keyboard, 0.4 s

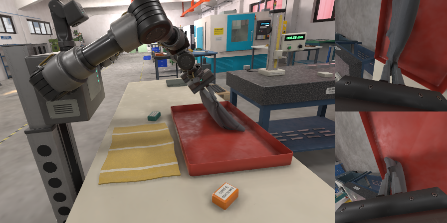R 181 266 842, 54 84 5, -84 54 -7, 6. L 162 266 1063, 54 84 5, -84 54 -7, 7. Base. Camera 444, -2 35 94, 100 7 0

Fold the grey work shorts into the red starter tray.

R> a1 x2 L> a2 x2
